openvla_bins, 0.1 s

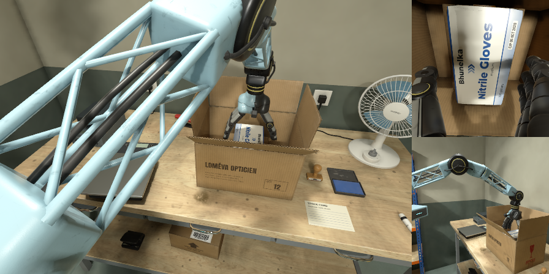R 174 -17 906, 1 81 59, -98 -11 17, 152, tips 0 -92 176, 30 90 178, 0 90 178, -30 90 178. Camera 1624, -1 -81 -59

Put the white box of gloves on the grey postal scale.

128 136 134 128 128 128 255 128 128 128 128 128 128 128 128 128 128 128 128
